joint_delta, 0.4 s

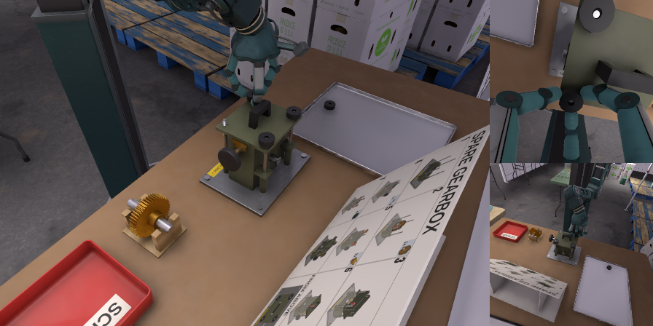R joints 70 8 100 42 -108 97, 262 -287 164, 0 0 -100, -89 -46 0, 29, tips 0 -23 150, 20 11 151, -20 11 150. Torso joints 805. Base. Camera 120 -893 571, 14 69 -70, 98 -19 1

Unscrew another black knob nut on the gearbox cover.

R493450563454644694499t500501500i500499500m501500499 B500500500
